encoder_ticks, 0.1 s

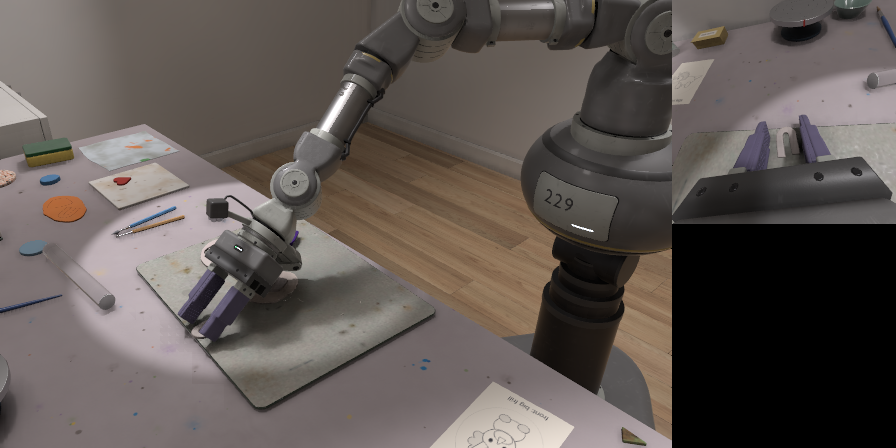R joints 39 84 41 64 8 -5 119, 786 -180 775, 81 6 -59, 7 -100 -1, 42. Torso joints 105. Camera 1061 412 1290, -57 -65 -50, -75 66 0
2490,3004,2517,2772,2138,1986,3405,42,105

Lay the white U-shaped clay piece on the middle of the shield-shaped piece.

2491,3003,2516,2774,2138,1986,3405,38,105
